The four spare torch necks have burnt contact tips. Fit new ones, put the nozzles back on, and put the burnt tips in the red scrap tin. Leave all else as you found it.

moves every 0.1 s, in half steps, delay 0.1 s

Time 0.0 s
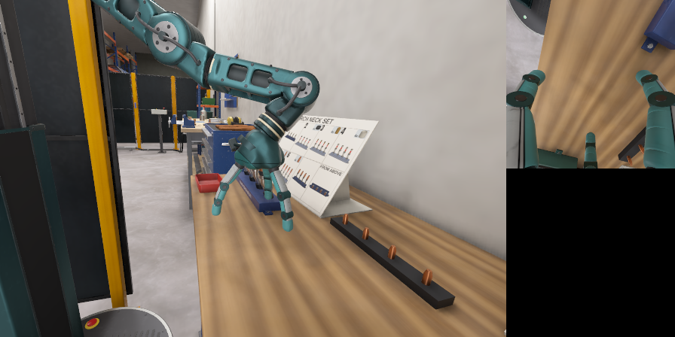C515 R504549358500600500598500517148t500416653i573542653m427542653e461470374

hold
R499500503500494500500t500506500i495497500m505497500
R498502504503484501500t500512500i490494500m510494500
R494504510506470503500t500511500i490494500m510494500
R490506515506458503500t500509500i491495500m509495500
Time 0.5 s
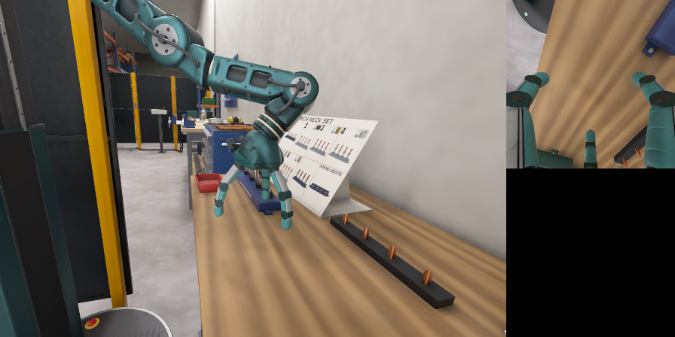C515 R504550358499600501597500525134t500425653i565538653m435538653e460471375

R486506520507450505500t500506500i491495500m509495500
R480506521507446505500t500505500i491495500m509495500
R478504522509446504500t500505500i491495500m509495500
R473504525509446504500t500507500i491495500m509495500
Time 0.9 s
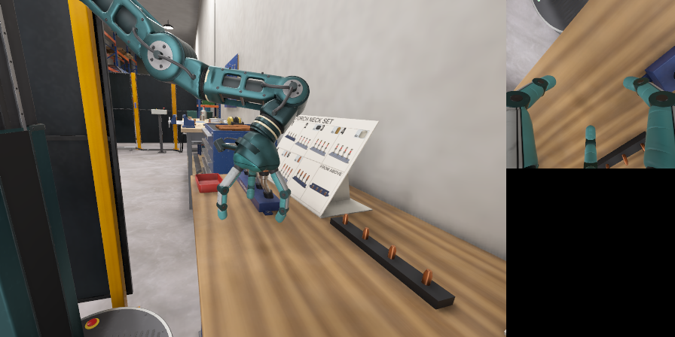C515 R501551362495600506581501558112t500433653i555532653m445532653e456477379

R471502529508446502500t500508500i491495500m509495500
R466500534507446500500t500508500i490494500m510494500
R462496538508448498500t500508500i490494500m510494500
R456490544510448497500t500508500i490494500m510494500
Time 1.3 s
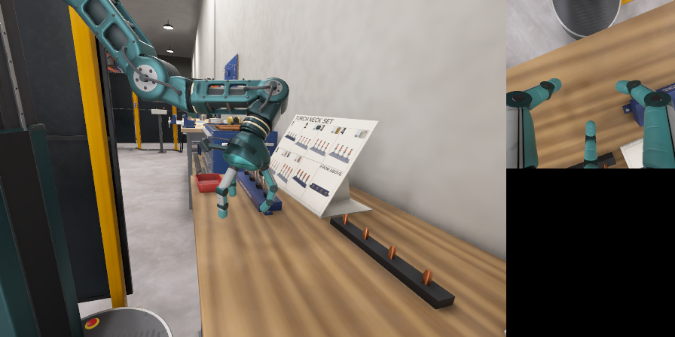C515 R494551369491599509553497585090t500442653i544525653m456525653e445487384

R452484549509446495500t500508500i490494500m510494500
R450480553507446491500t500508500i489494500m511494500
R448474558507448489500t500511500i490494500m510494500
R446468562506448487500t500512500i495497500m505497500
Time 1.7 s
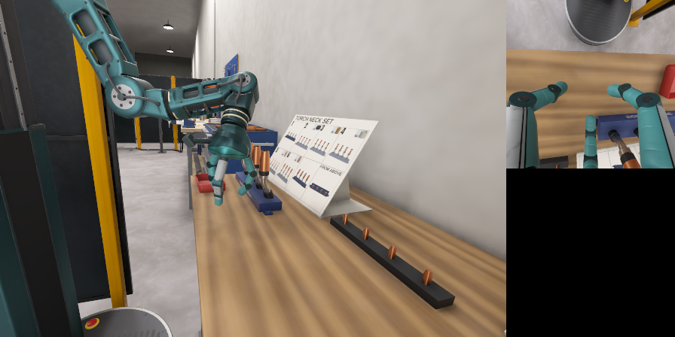C515 R484547379492599511516490598064t500452653i532518653m468518653e429496389

R444462563506448487500t500513500i496498500m504498500
R443458566506448487500t500506499i498499499m502499499
R444456567505448488500t500508497i487492495m513492495
R446456566505446488500t500503500i499499500m501499500
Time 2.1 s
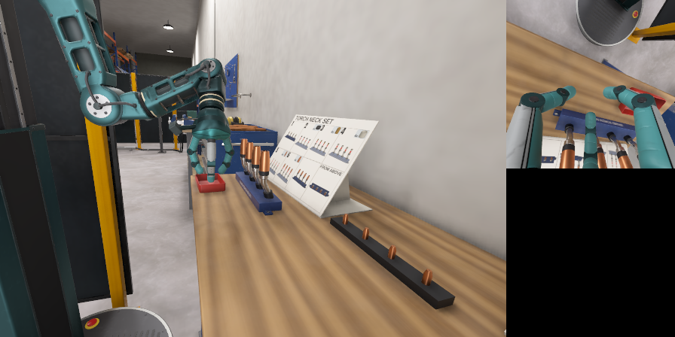C515 R474540391496599512482487598049t500465653i527516653m473516653e411502392

R448456565503446489500t500505499i494497498m506497498
R448458565501446490500t500514496i487493494m513493494
R449460563500448493500t500499501i503502501m497502501
R452464561501448495500t500497502i508504503m492504503
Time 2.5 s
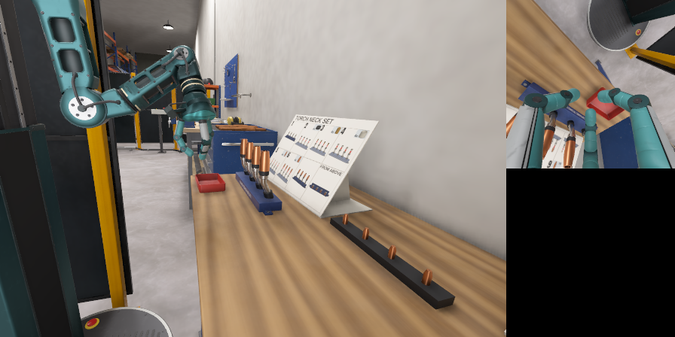C515 R462530407500599512441490580023t500476650i515509648m485509648e400503391

R456466559500446496500
R456470559497446495500
R458474559495446496500
R458476559494446497500
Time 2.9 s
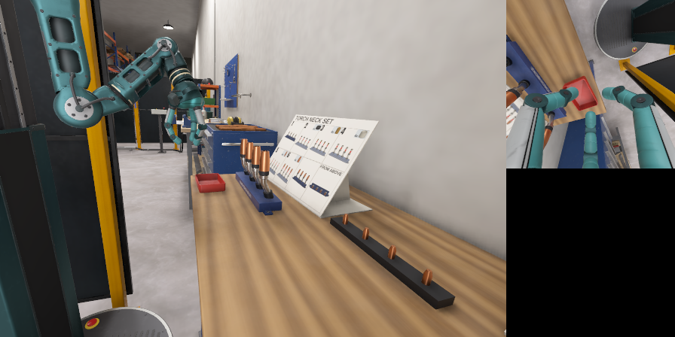C515 R453523418500599510417494556043t500470653i526515652m474515652e395504390

R460478558494446497500
R460480558493446500500
R461482560493448500500
R461482560492448498500
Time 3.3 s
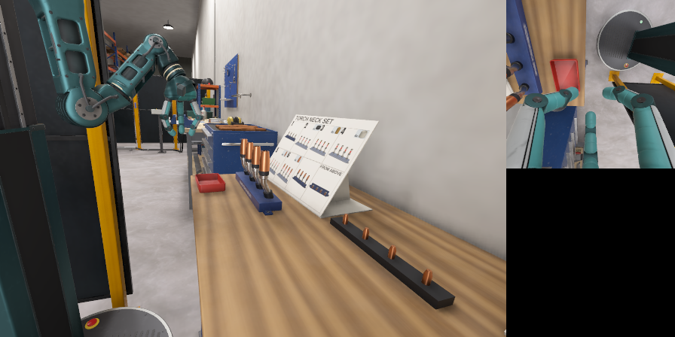C515 R443518431500600503401499515044t500469653i526515653m474515653e396504391

R459482561492446498500
R457482560493446500500
R455482561496446500500
R455482561497446502500
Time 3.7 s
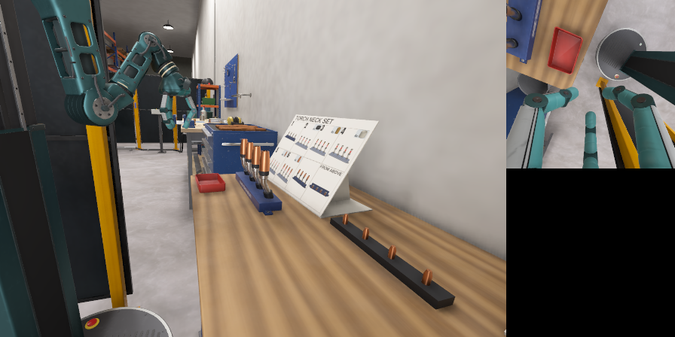C515 R436515442501600498402501481044t500469653i526515653m474515653e398503397

R457478560499448503500
R457476558504450502500
R463478547506458503500
R473484532506468503500
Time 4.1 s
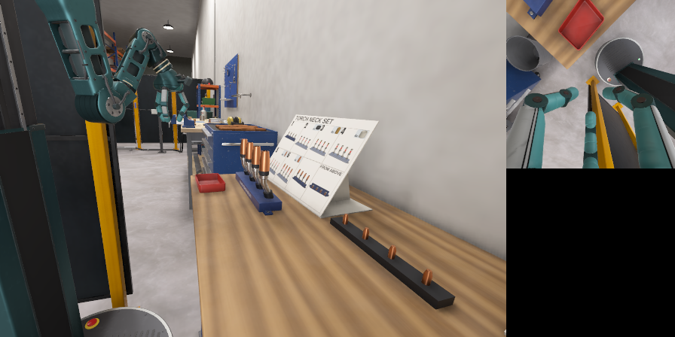C515 R425510457502600497419500442044t500469653i526515653m474515653e399502405

R484490516505482504500
hold
R500498500
hold
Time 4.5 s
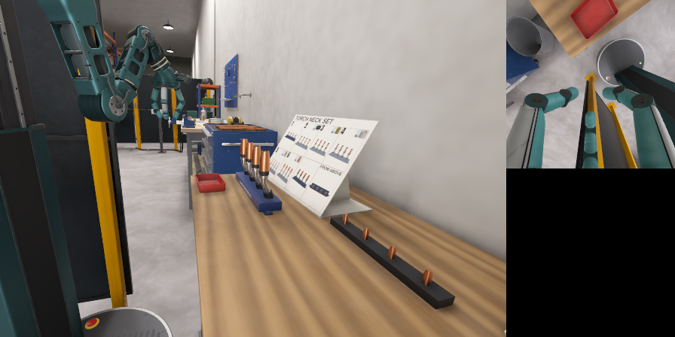C515 R422508460500600500426500433044t500469653i526515653m474515653e399501408

hold
B500500496
B500500485
B500500470
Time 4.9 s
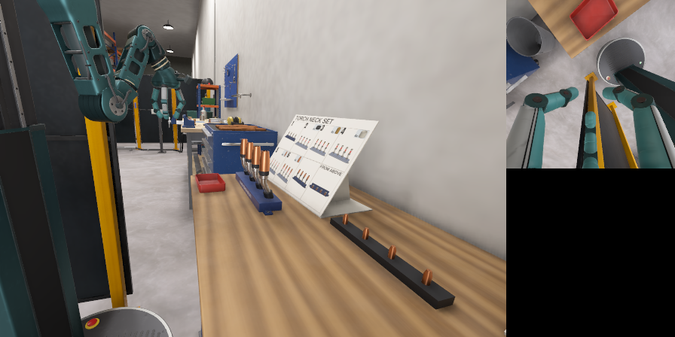C515 R423508460500600500425500434044t500469653i526515653m474515653e399501408

R502500499 B500500455
B500500443
R503500498 B500500434
B500500428
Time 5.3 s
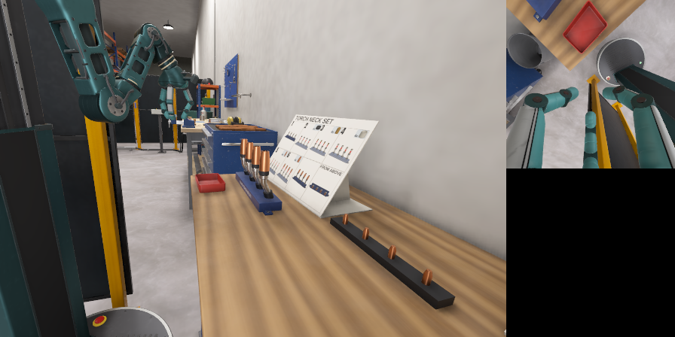C515 R433508452500600500417500445044t500469653i526515653m474515653e402501405

B500500424
B500500424
B500500429
B500500435
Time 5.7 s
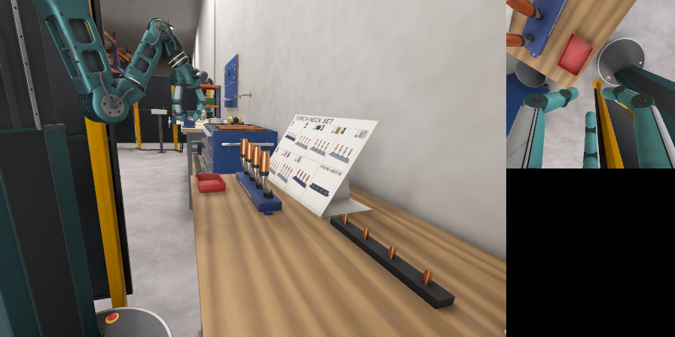C515 R445508439500600500408500462044t500469653i526515653m474515653e405501398

B500500445
R498500501 B500500457
B500500472
B500500486
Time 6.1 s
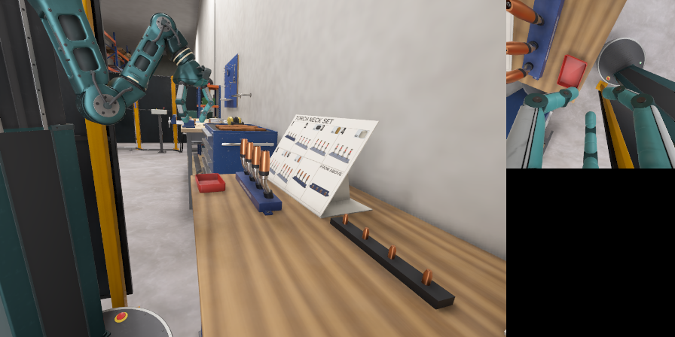C515 R453508426500600500402500478044t500469653i526515653m474515653e407501393

R499500503 B505500497
B516500501
B530500501
B542500501
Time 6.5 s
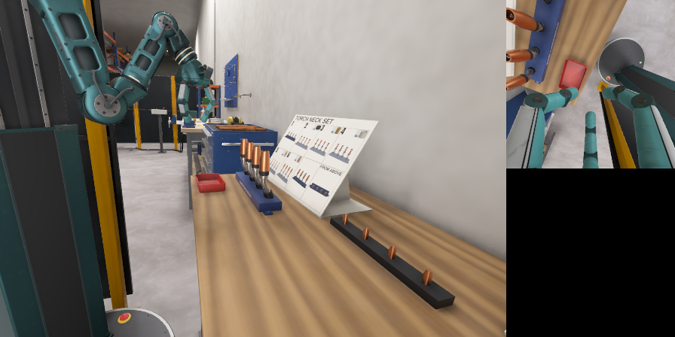C515 R456508425500600500402500480044t500469653i526515653m474515653e409501391

B552500501
B560500500
B564500500
B565500500
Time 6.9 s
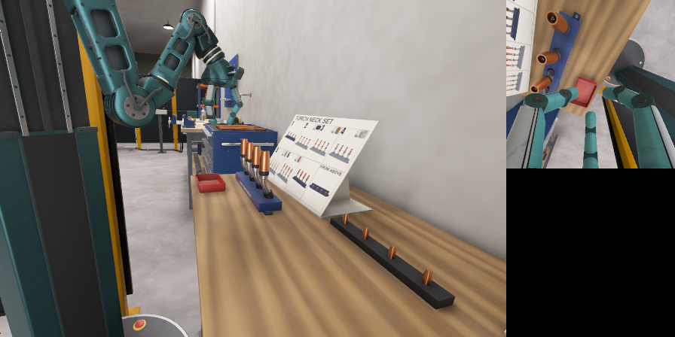C515 R479508416500600500402500480044t500469653i526515653m474515653e429501384

B562500500
B557500500
B548500500
B538500500
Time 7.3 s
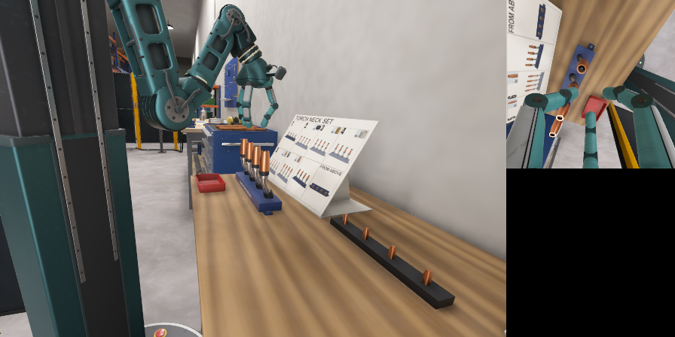C515 R503508407500600500402500480044t500469653i526515653m474515653e453501375

B525500500
B511500500
hold
hold
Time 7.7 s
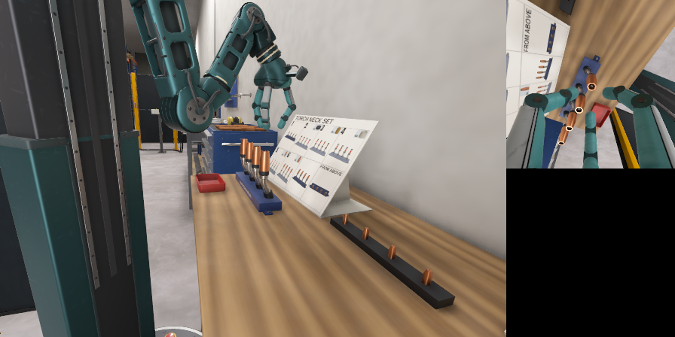C515 R512508404499600500402499480044t500469653i526515653m474515653e464501371

R490510503 B500500500
R493526504499502498500
R498546501
R498558501
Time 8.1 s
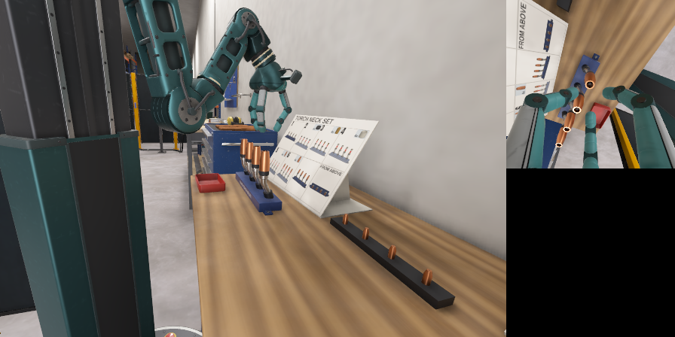C515 R509511405501600500402501480044t500469653i526515653m474515653e462502370

R496564500
R497562502
R498562501
R500562500
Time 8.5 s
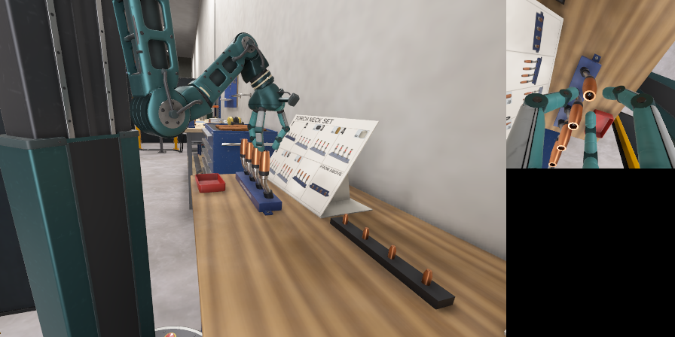C515 R509525405500600499402500480044t500469653i526515653m474515653e455503363

R502556499
R502544499
R500524500
R497508499
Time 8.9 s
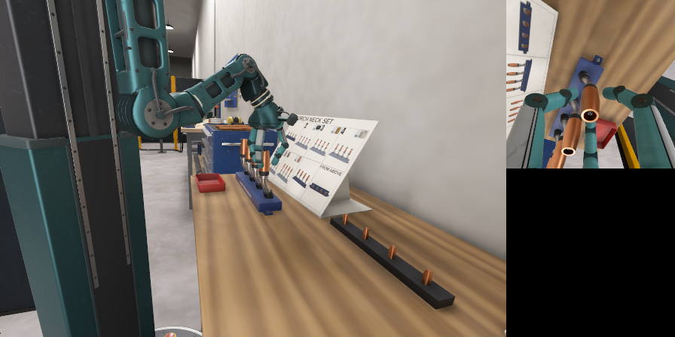C515 R509535405500600499402500480044t500469653i526515653m474515653e451504358

hold
R500500500
R502500499
R503500498
